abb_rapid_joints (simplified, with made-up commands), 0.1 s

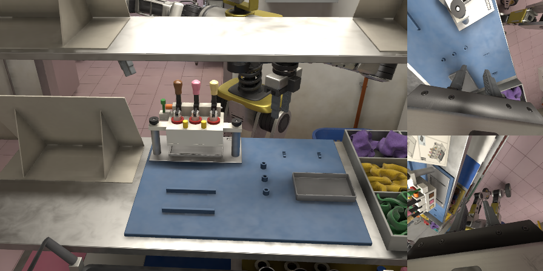R joints 117 76 -109 116 -58 77 44, 364 -242 1055, -2 47 -88, -13 -88 -46, 36. L joints 124 88 -101 129 -74 107 -48, 290 346 1077, 0 -1 -100, -100 2 0, 39. Torso joints 429. Base. Camera 1169 859 1637, -62 -57 -54, -67 74 -2
T_ROB_R: MoveAbsJ [116.5,76.0,-108.6,116.0,-58.3,77.2,44.4], v10, fine, tool0;
T_ROB_R: g_MoveTo 35.8;
T_ROB_L: MoveAbsJ [124.3,88.1,-101.2,128.6,-73.9,107.0,-48.5], v10, fine, tool0;
T_ROB_L: g_MoveTo 38.7;
Set_torso [429.0];
Set_base [0.0,0.0,0.0];

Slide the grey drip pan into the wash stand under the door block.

T_ROB_L: MoveAbsJ [121.8,95.2,-101.7,127.5,-79.9,107.1,-47.3], v300, fine, tool0;
